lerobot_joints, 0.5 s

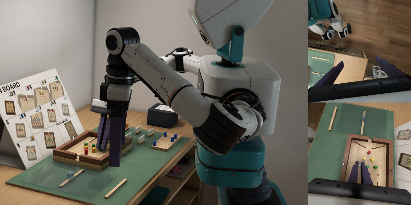R joints 86 69 -97 105 -80 62 -38, 463 -274 51, 13 36 -92, 94 -35 0, 10. L joints 122 72 -90 110 -69 115 -137, 359 361 289, 0 0 -100, 0 100 0, 128. Torso joints 330. Base. Camera 280 1494 733, 0 -96 -27, -100 -2 7
{"right_j1.pos": 86.0, "right_j2.pos": 69.4, "right_j3.pos": -97.0, "right_j4.pos": 104.9, "right_j5.pos": -80.1, "right_j6.pos": 61.7, "right_j7.pos": -38.2, "right_grip.pos": 8, "left_j1.pos": 121.9, "left_j2.pos": 71.9, "left_j3.pos": -89.8, "left_j4.pos": 109.8, "left_j5.pos": -69.0, "left_j6.pos": 114.8, "left_j7.pos": -137.4, "left_grip.pos": 100, "t1.pos": 329.7, "forward.pos": 0.0, "left.pos": 0.0, "turn_left.pos": 0.0}

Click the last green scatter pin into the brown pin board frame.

{"right_j1.pos": 86.2, "right_j2.pos": 69.4, "right_j3.pos": -96.9, "right_j4.pos": 104.9, "right_j5.pos": -79.9, "right_j6.pos": 61.9, "right_j7.pos": -38.2, "right_grip.pos": 16, "left_j1.pos": 121.9, "left_j2.pos": 71.9, "left_j3.pos": -89.8, "left_j4.pos": 109.8, "left_j5.pos": -69.0, "left_j6.pos": 114.8, "left_j7.pos": -137.4, "left_grip.pos": 100, "t1.pos": 329.8, "forward.pos": -0.2, "left.pos": 0.0, "turn_left.pos": 0.0}
